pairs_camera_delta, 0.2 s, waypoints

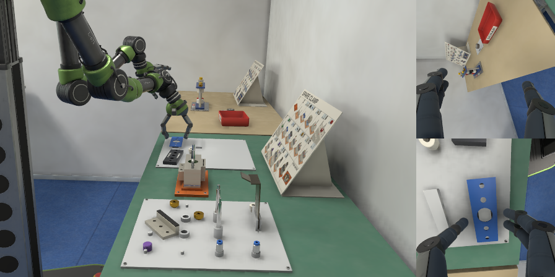R -131 -15 1593, -5 96 28, -100 -4 -2, 62, tips 0 -40 146, 12 39 147, -12 39 146. L -222 -268 1799, 53 31 79, -35 93 -13, 126, tips 0 75 145, 12 -74 147, -12 -74 147. Base. Camera 1282, 4 -96 -28

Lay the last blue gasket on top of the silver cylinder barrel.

R: position x=+0 y=+11 z=+2 grip=+1 thumb thumb_x=+0 thumb_y=-1 thumb_z=+0 index index_x=+0 index_y=+0 index_z=+0 middle middle_x=+0 middle_y=+0 middle_z=+0 | base forward=+0 left=+0 turn_left=+0.0
